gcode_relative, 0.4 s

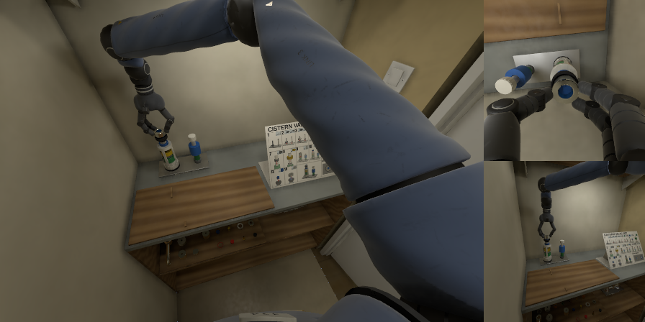R 885 214 1067, 6 3 -100, 8 100 4, 34, tips 0 -29 176, 15 30 178, -15 24 177. Camera 139 -17 1541, 70 -14 -70, -19 -98 0

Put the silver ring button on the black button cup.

G91 G1 X0.0 Y-1.4 Z-4.1 A-0.2 B0.1 C0.0 S19.4
